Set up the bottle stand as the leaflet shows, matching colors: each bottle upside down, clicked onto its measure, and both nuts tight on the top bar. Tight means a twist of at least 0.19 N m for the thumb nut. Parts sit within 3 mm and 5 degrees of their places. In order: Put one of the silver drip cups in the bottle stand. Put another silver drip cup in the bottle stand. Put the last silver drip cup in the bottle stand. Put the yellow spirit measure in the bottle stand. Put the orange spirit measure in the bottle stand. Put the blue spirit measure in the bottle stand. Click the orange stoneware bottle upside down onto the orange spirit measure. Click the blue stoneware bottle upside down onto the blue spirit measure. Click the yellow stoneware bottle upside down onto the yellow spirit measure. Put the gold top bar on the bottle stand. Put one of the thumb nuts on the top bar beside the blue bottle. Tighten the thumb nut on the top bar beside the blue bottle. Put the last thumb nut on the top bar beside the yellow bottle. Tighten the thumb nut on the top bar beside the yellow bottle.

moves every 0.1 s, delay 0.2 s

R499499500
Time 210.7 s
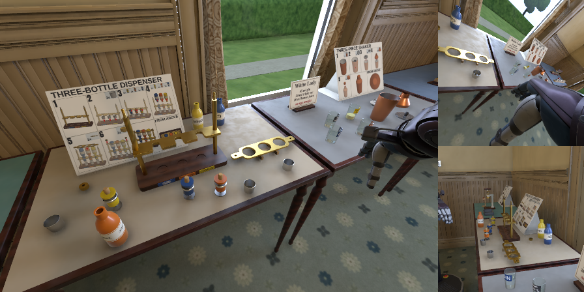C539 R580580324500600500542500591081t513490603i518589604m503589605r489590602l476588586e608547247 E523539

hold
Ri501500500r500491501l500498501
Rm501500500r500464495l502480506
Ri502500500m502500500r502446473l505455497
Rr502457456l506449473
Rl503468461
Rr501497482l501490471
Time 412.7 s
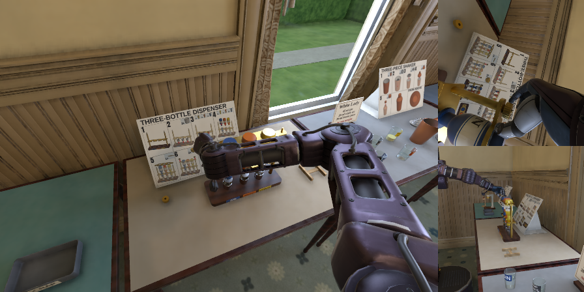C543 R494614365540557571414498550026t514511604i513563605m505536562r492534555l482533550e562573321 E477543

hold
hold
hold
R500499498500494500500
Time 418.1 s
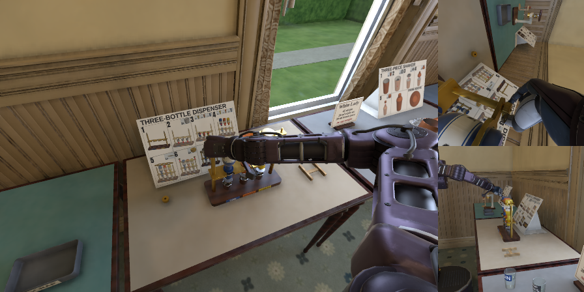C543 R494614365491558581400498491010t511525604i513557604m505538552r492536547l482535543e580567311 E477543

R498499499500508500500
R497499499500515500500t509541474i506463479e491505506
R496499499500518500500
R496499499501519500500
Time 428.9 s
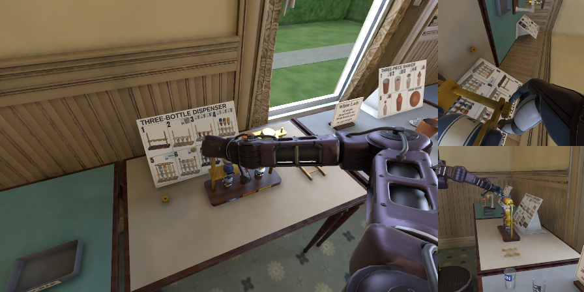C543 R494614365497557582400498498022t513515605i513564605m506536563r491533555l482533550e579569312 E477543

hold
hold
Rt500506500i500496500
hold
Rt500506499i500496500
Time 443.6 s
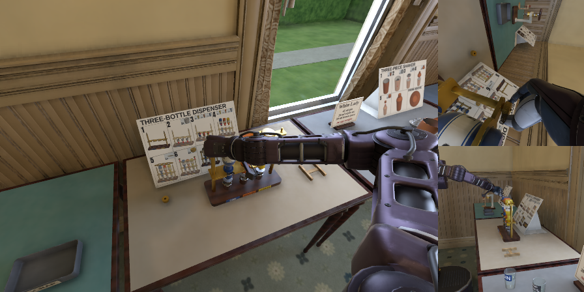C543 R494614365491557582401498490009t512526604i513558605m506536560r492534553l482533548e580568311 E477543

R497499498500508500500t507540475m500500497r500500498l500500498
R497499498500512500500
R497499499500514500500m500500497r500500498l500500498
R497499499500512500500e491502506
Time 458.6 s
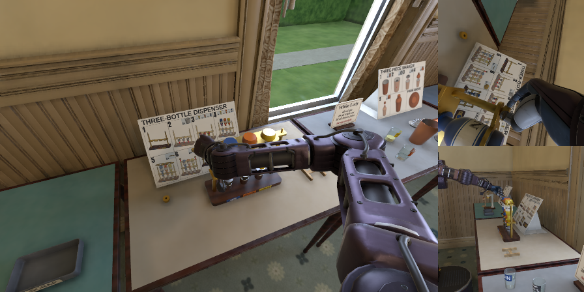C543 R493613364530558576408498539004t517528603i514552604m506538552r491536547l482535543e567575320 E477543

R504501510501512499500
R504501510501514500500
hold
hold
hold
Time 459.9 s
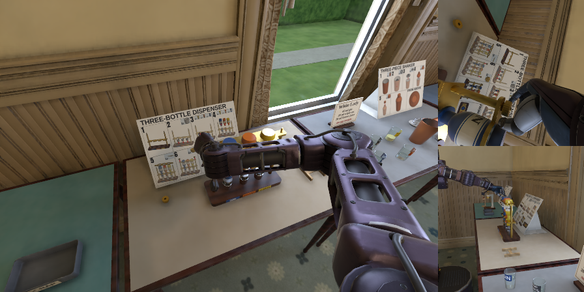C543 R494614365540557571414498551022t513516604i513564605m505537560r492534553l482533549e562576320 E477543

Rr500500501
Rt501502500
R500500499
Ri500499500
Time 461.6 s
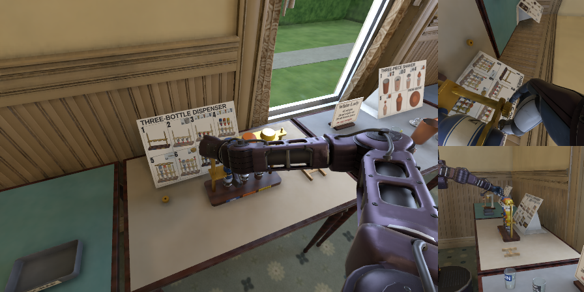C543 R494614365512557581401498517022t513515604i512564605m505536563r492534555l482533550e575572315 E477543

Rt500504500i500495500
R499499499
Rt500504500i500495500
Rt500504500i500495500
Ri500501500
Rt500503500i500501500
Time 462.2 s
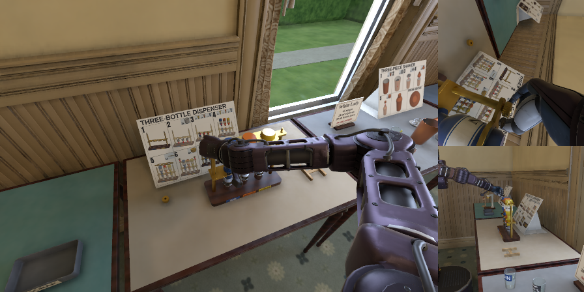C543 R494614365512557581401498517017t513519604i513560605m505536563r492534555l482533550e575572315 E477543

Rt500503500
Rt500504500
hold
Rt500506499i501492499m500500499
Rt502523492i503475492m500500498r500500498l500501498
Rt505536481i507462481m500500497l501500498
Rt506540475i508460476m500500497r500500498l501500498
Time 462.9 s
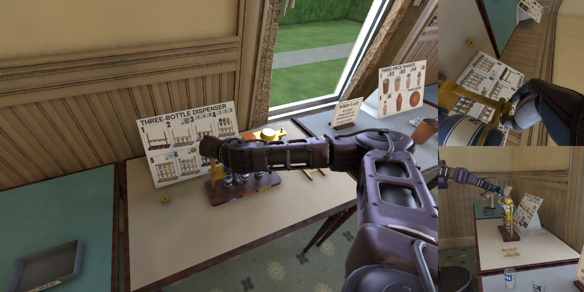C543 R494614365512557581401498517012t513524604i513560605m505536563r492534555l482533550e575572315 E477543

Rt506541474i509459475m500500497r500500498l501500498
Rt506540475m500500497r500500498
Rt505539476r500500498l500500498
Ri509457474m500500497r500500498l500500498
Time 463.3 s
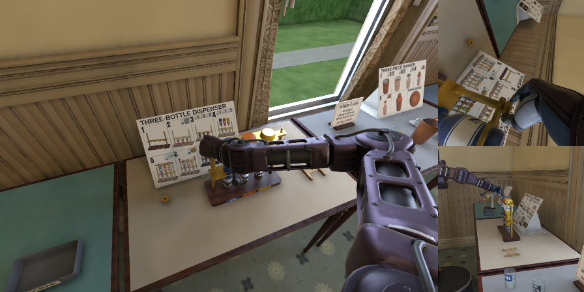C543 R495614365513557581401498517008t513527604i512559605m505536558r492534552l483533547e575572315 E477543

R498500499500501500500
R497500499500505500500m500500498r500500498l500500498
R497499499500510500500
R496499499500513500500m500501498r500501498l500501499
R496499500500513500500
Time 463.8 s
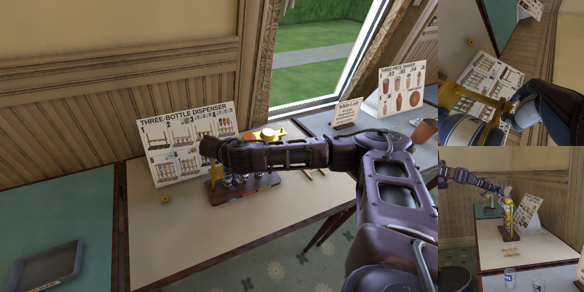C543 R494614365515557581402498519008t513527604i512559605m505536555r492534550l482533545e574572315 E477543

R497499499501509500500
R498499499i508459476m500501499r500501499l500501499
hold
hold
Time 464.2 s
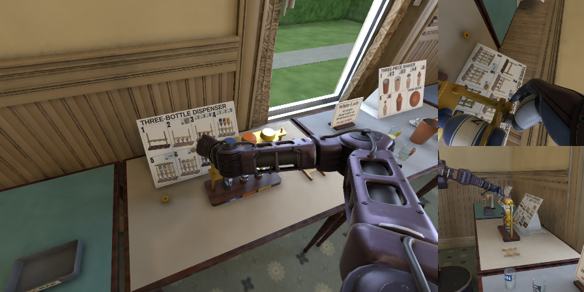C543 R494614365527558577406498534009t511526604i513558604m505537553r492535548l482534544e569574317 E477543

Rt503523491i503477492
Rt500499500i499500500l500500501
Rt500498500i500502500
Rt500497499i500505500
Rt501490499i501508500m500499503r500499502l500499502
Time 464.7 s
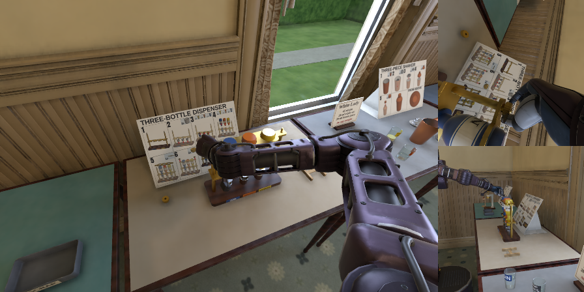C543 R494614364527557577406497535011t511524604i512558604m505538552r492536547l482535543e569574317 E477543

Rt501489500i500509501m500500505r500498503l500499503
Rt501494501i500503501m500500505r500499505l500500503
Ri500497501m500500505l500500503
Ri500496500m500499504r500500502l500500501
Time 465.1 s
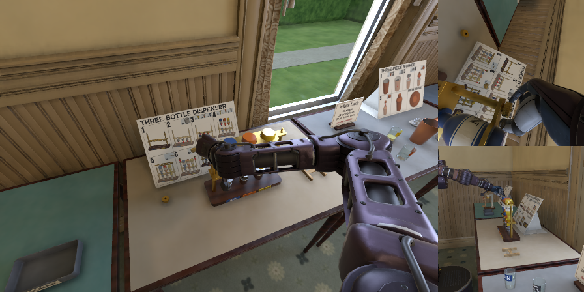C543 R494614365528557577406498535024t512516604i513566605m505537555r492535549l482534545e569574318 E477543

Rt501501500m500499504r500500503l501499503
hold
Rt500501500
hold
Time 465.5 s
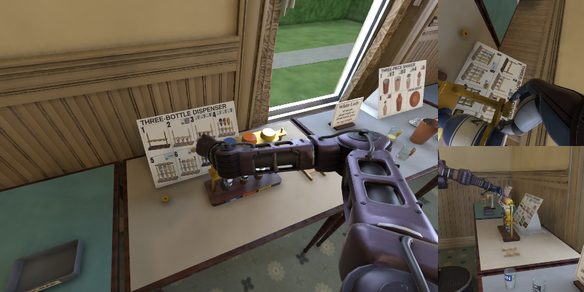C543 R494614365528557577406498535023t512514605i513564605m505537561r492534553l482534548e569574318 E477543

R499500499500499500500
R500500499500493500500
R501499499500486500500
R503499498500480500500
R503499498500478500500
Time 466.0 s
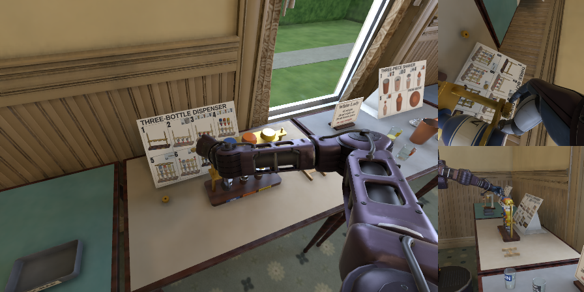C543 R494614365525557578405498532023t513515605i513564605m505537562r492534555l482533550e570574317 E477543

R502499499500479500500
R501499499500483500500
R500500499500490500500
hold
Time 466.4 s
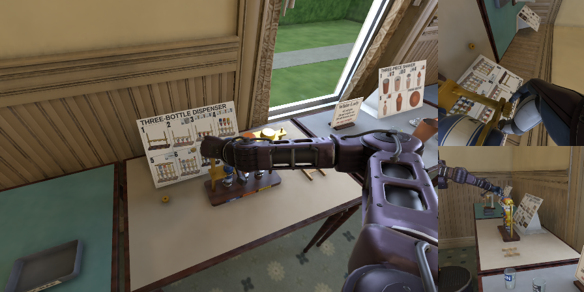C543 R494614365503557582400498505022t512515605i513564605m505537562r492534555l482533550e578571313 E477543

hold
hold
Rt500506500i500495500
hold
Ri500495500
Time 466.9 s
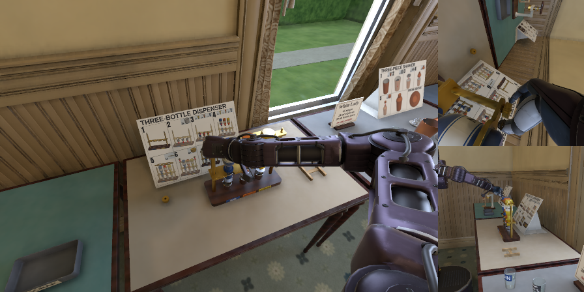C543 R494614365495557582400498496022t512515605i513564605m505537562r492534555l482533550e580570312 E477543

Rt500505500i500495500
Rt500505500i500499500
Rt500505500i500501500
Rt501509497i501490497
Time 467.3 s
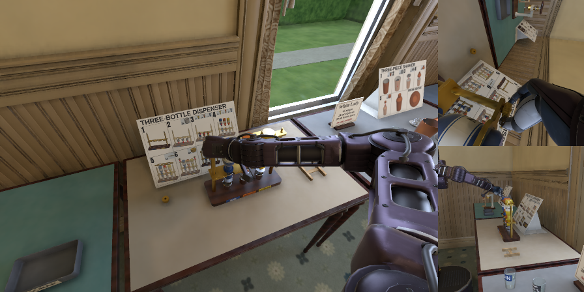C543 R494614365495557582400498496014t513521605i513559606m505537562r492534555l482533550e580570312 E477543

Rt503525490i504472490m500500498r500500498l500500498
Rt505538479i507460478m500500497
Rt506540476i508458475r500500498
Rt506541475m500500497r500500498l500500498
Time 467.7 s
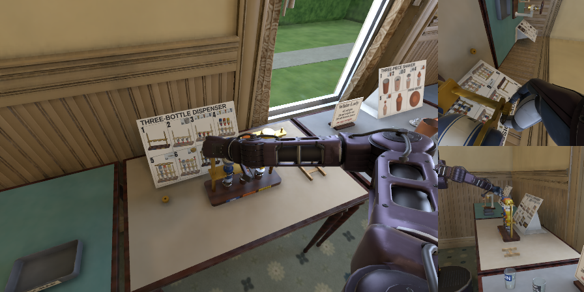C543 R494614365495557582400498496011t513524604i513558605m505537562r492534555l482533549e580570312 E477543

Rr500500498
Rt507540476m500500497r500500498l501500498
Ri508458474r500500498l501501498
hold
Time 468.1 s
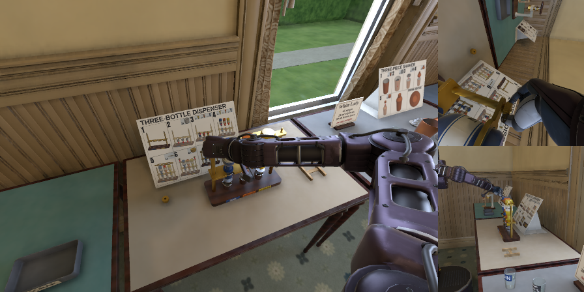C543 R494614365495557582400498496009t512526604i513558605m505537558r492534552l482533547e580570311 E477543

R498499499500501499500m500500498r500500498l500500498
R497499498500508499500
R496499498500514500500
R497499498500512500500i508458475m500501498r499501498l500501499
hold
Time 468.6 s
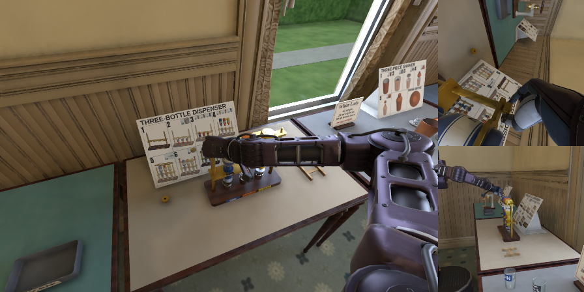C543 R494614365498557582400498499009t512525604i513558605m505537555r492534549l482534544e579570312 E477543

hold
hold
R498499501500505500500e494498504
R498499502500510500500
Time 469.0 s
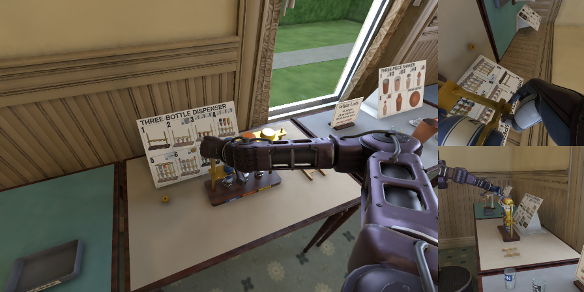C543 R494614364506558582400498509009t513526604i513557604m505538553r491535547l482535543e577572313 E477543

hold
R498499502501504500500
hold
hold
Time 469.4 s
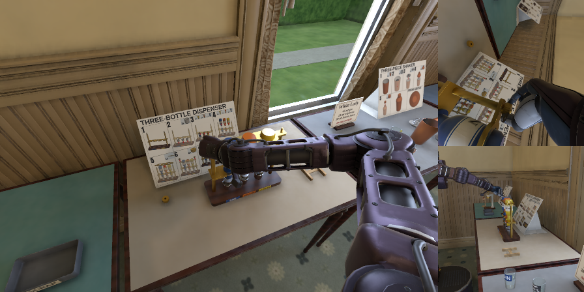C543 R494614364513558581401498517009t513526604i513557604m505538553r491535547l482535543e575572315 E477543

R498499503500505500500
R498500503500508500500
R498500502500507500500
hold
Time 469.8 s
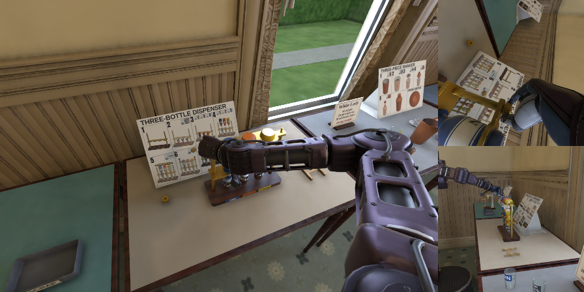C543 R494614364514558580402498519009t513525604i514557604m505538553r491535547l482535543e574572316 E477543

R499499501
hold
hold
R498499501501505499500
R498499501501508499500
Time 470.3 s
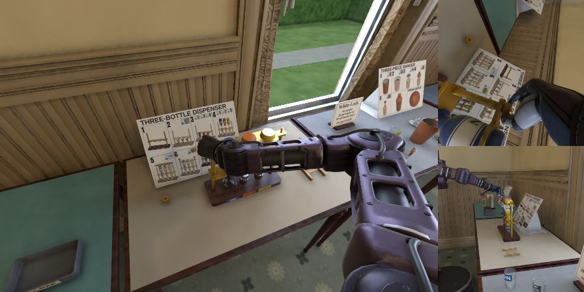C543 R494614364519558579403498524009t512525604i513557604m505538553r491535547l482535543e572573316 E477543

hold
R498499501500503500500
Rt508540475i508460476r500501499l500501499
hold
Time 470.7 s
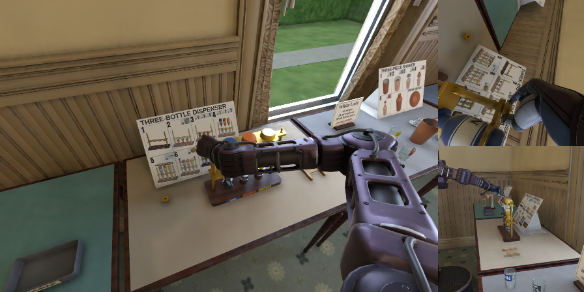C543 R494614364524557578405498530009t512525604i513557604m505538553r491535547l482535543e570574317 E477543

hold
R499499501500505500500
R498499500501508500500
R498499500501507500500
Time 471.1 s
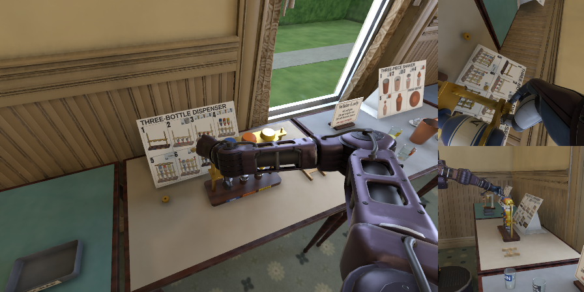C543 R494614365525558578405498531010t513525604i513557604m505538553r491536547l482536542e570574317 E477543

hold
Ri508461478
hold
hold
Rt504524491i503478492
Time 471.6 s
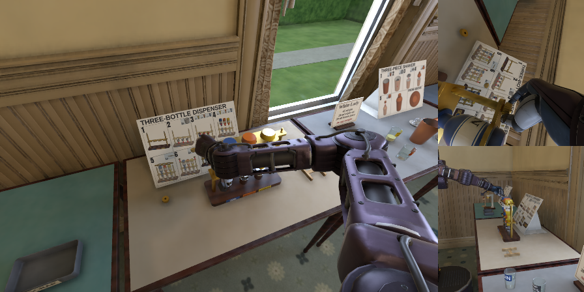C543 R494614364530557576407498538010t512525604i513556604m505538553r491536547l482536542e567575318 E477543

Rt500501500i500499500
Rt500498500i500502500
Rt501497499i501504500
R500500499t500490499i500508501m500499502r500500501l500499501
Rt500490499i500510501m500499506r500499503l500498504
Rt500494500i500505501m500498506r500498506l500499503
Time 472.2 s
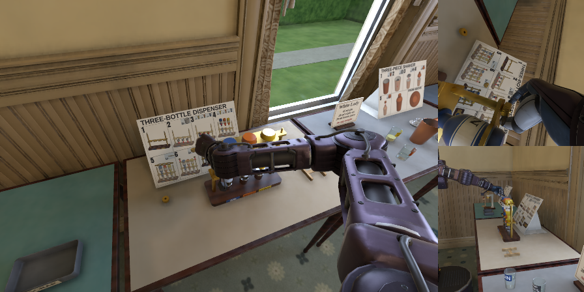C543 R494614365530557576408498538015t512521604i513559604m505538553r491536547l482536542e567575318 E477543

Rt501500500i500499500m500500506r500500504l501499505
Rm500500504r500500502l500500503
Rr500500502
Rl500500501
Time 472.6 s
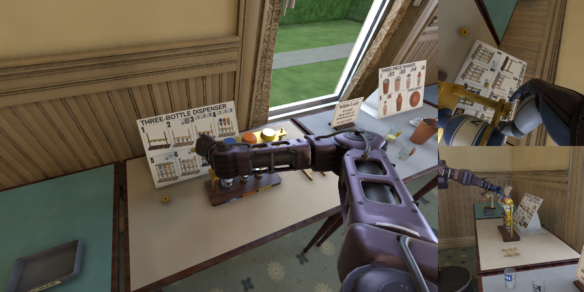C543 R494614365530557576408498538024t513514604i513565605m505536560r492534552l482534547e567575318 E477543

Rm500500501
Rr500500502l500500501
R499497498500499500500t500496500i500504500l500500501
R498488495500493500500
R495482491499488500500i500503500r500500501l501499501
R484491486495492503500
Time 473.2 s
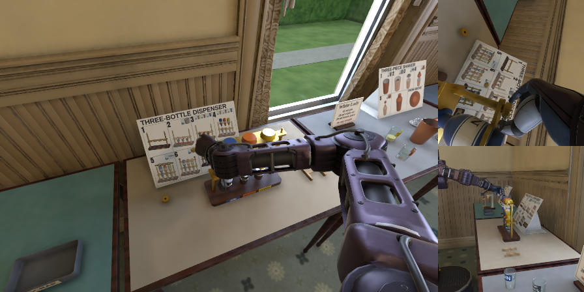C543 R494614364530557576407498538024t513514604i513565605m505536562r492534555l482534549e567575318 E477543

R473508483490501506500
R465526486486507509500e469513512
R464537491484510510500e465519510
R465542495482512510500
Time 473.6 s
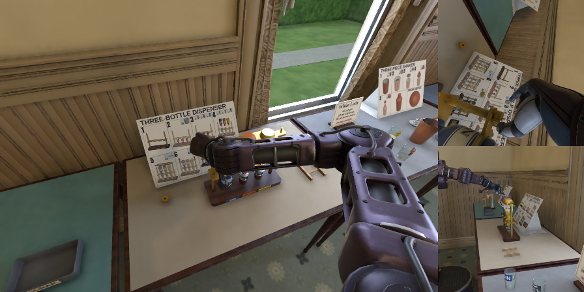C543 R488611360521563575405496530028t513511604i513567605m505536562r492534555l482533550e566573319 E477543

R466542496482512511500
R465542498482512512500
R465542499481512512500
R463543501480513512500
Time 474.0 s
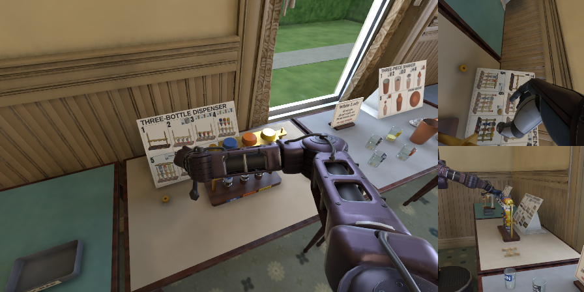C543 R474628357521582554411492546029t513511604i513567605m505536562r492534555l482533550e552582322 E477543

R463542501481513512500
R463542502482512512500
R465542502482512511500e460519490
R469543502484511510500e460517488
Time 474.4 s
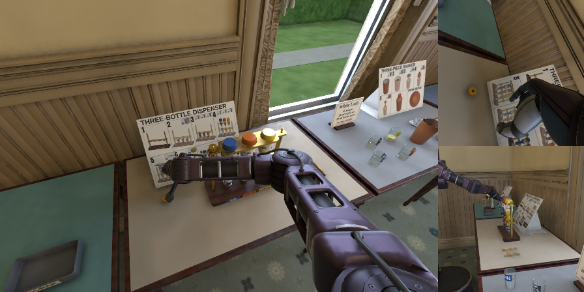C543 R460646356514596526422494563029t513511604i513567605m505536562r492534555l482533550e537592320 E477543

R474543502487509509500
R484537501493505506500
R493528500
R499515500
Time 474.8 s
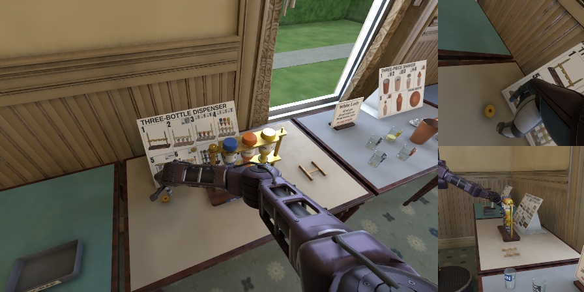C543 R447663356503600502433500574029t513511604i513567605m505536562r492534555l482533550e522600315 E477543

R500506499
hold
hold
hold
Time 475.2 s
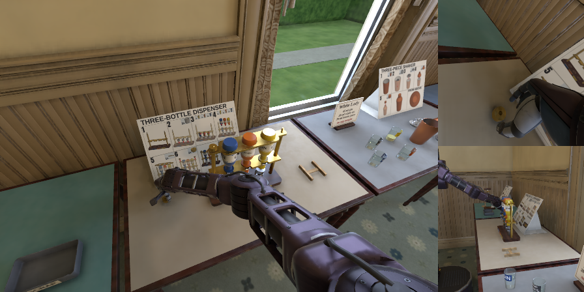C543 R445671357500600500434500575029t513511604i513567605m505536562r492534555l482533550e517603312 E477543

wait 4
R500498500
hold
hold
hold
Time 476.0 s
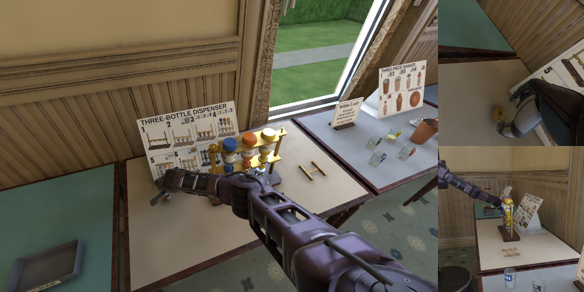C543 R446671357500600500434500575029t513511604i513567605m505536562r492534555l482533550e517603312 E477543

R500507498500501500500
R500515497
R499518496
R499515498500500500500
R499509499
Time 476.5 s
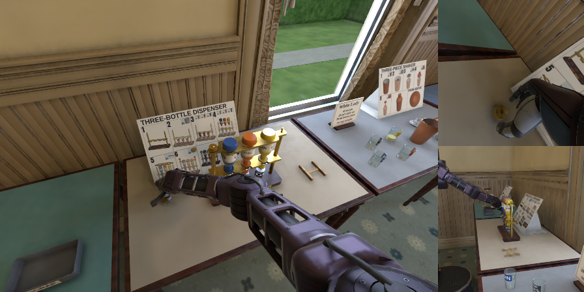C543 R446674357500600500435500576029t513511604i513567605m505536562r492534555l482533550e516604311 E477543

hold
R500500499
hold
hold
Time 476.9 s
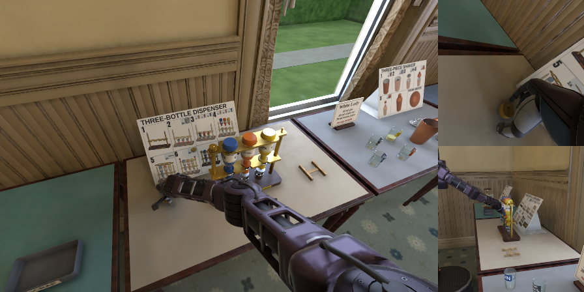C543 R446678356500600500435500576029t513511604i513567605m505536562r492534555l482533550e513605309 E477543

Rt500505500i500495500
hold
Rt500505500i500495500
Rt500504500i500496500
Ri500496500
Rt500503500i500496500
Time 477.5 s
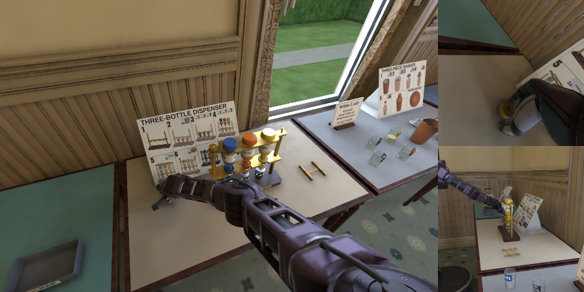C543 R446678356500600500435500576022t513515604i513563605m505536562r492534555l482533550e513605309 E477543

Rt500503500i500496500
Rt500503500i500496500
Rt500503500i500496500
Rt500503500
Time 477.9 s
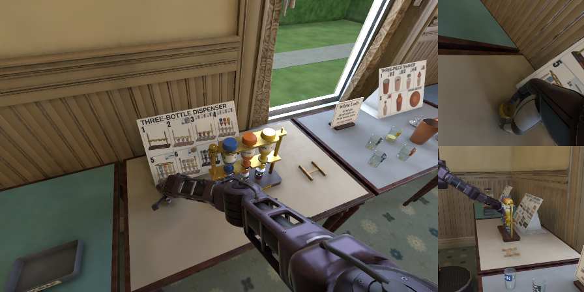C543 R446678356500600500435500576016t513519604i513559605m505536562r492534555l482533550e513605309 E477543

Rt499500500
Rt500505499i501494498m500500499r500500499l500500499
Rt500506499i501492498m500500497r500500497l500500498
Rt501508499i501492498
Rm500500497l501500498
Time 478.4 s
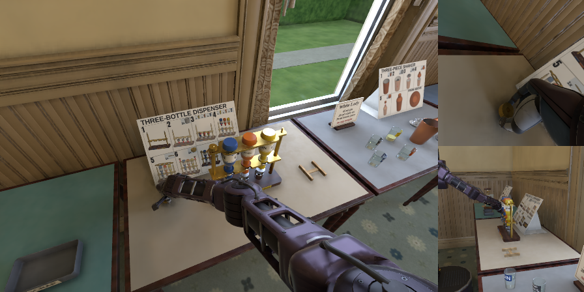C543 R446678356500600500435500576014t513520604i513556605m505536562r492534555l482533550e513605309 E477543

R499498499t501508498m500500497r500500498l501500498
R499493499r500500498
R499486499t501508498i501492498m500500497r500500498l500500498
R500484499r500500498l500500498
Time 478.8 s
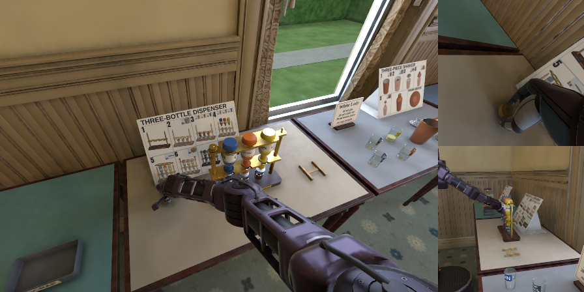C543 R446678356500600500435500576013t513521604i513555605m506536558r492534552l483533547e513605309 E477543

R500485498m500500497r500500498
R500491498t501509498r500500498l500501498
Ri501491498m500501498r500501498
R500499499
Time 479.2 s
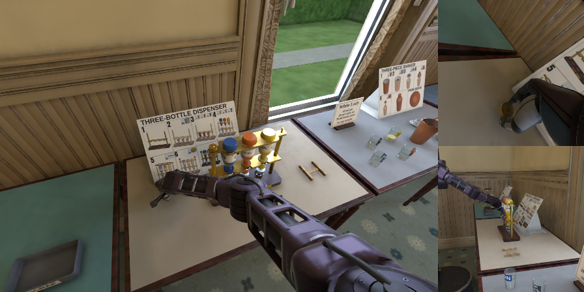C543 R445673356500600500435500576012t513521604i513555605m506536555r492534550l482533545e516604311 E477543

Rm500501499l500501499
Rr500501499
hold
R499499499t500510498i501490497
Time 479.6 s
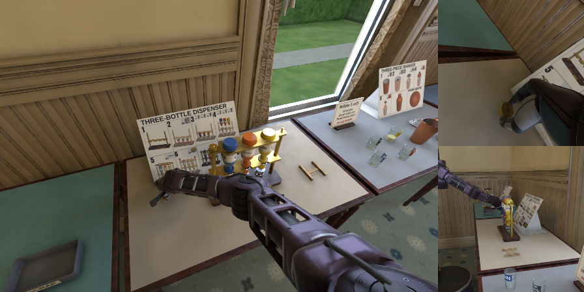C543 R446672356500600500435500576013t513521604i513555605m506538553r492535548l482534543e517604311 E477543

hold
hold
hold
R507487505
R514473512e520485514
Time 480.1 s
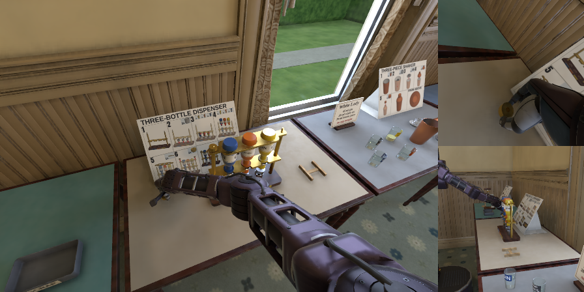C543 R446672356500600500435500576013t513521604i513555605m506538553r492535547l482535543e517604311 E477543

R522461519e528478519
R525457521
R527455521
R528453521
